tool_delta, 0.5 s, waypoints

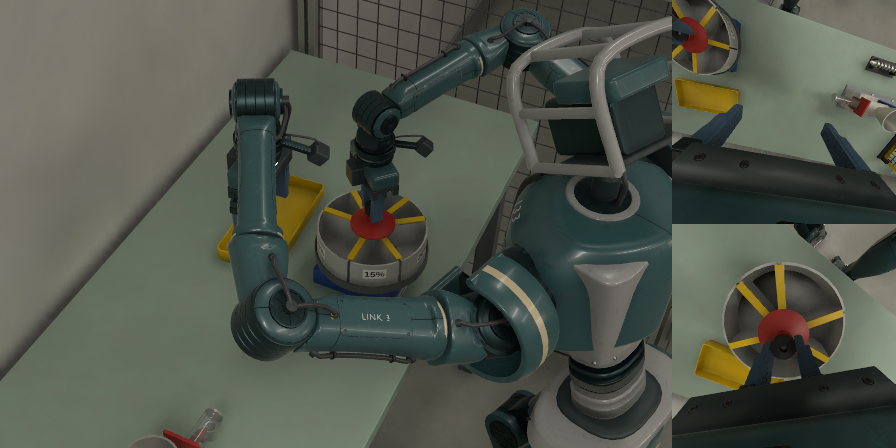R 74 1235 1282, 0 100 0, 34 0 -94, 30. L -97 1044 1068, 0 100 0, -40 0 -92, 110. Base. Camera 1390, 1 71 71, 100 -1 0

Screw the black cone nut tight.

R503501500500500622470 L501499499500500501500 B500500501
